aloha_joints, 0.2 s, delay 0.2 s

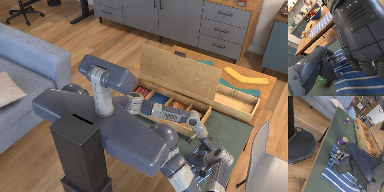R joints 105 64 -106 109 96 -73 -77, 294 -284 14, 0 2 -100, 19 98 2, 19, tips 16 34 122, 21 66 124, 4 70 124, -13 68 122, -28 70 109. L joints -30 70 -78 39 86 -47 -28, 415 -314 15, 0 -1 -100, -2 100 -1, 38, tips 15 -13 125, 21 -64 124, 4 -68 125, -13 -64 122, -28 -66 109. Torso joints 525. Base. Camera -506 -506 1207, 64 40 -66, 53 -85 0
[-0.523, 1.221, -1.368, 0.677, 1.492, -0.815, -0.496, 0.40, 0.015, -0.013, 0.125, 0.021, -0.064, 0.124, 0.004, -0.068, 0.125, -0.013, -0.064, 0.122, -0.028, -0.066, 0.109, 1.830, 1.108, -1.852, 1.904, 1.684, -1.280, -1.338, 0.19, 0.016, 0.034, 0.122, 0.021, 0.066, 0.124, 0.004, 0.070, 0.124, -0.013, 0.068, 0.122, -0.028, 0.070, 0.109, 0.525, 0.000, 0.000, 0.000]

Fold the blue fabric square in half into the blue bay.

[-0.525, 1.216, -1.366, 0.673, 1.495, -0.805, -0.505, 0.10, 0.016, -0.033, 0.122, 0.021, -0.055, 0.123, 0.004, -0.061, 0.124, -0.013, -0.058, 0.122, -0.028, -0.060, 0.109, 1.831, 1.108, -1.852, 1.902, 1.685, -1.281, -1.341, 0.09, 0.016, 0.039, 0.121, 0.021, 0.060, 0.124, 0.004, 0.064, 0.124, -0.013, 0.063, 0.122, -0.028, 0.065, 0.109, 0.525, 0.000, 0.000, 0.000]
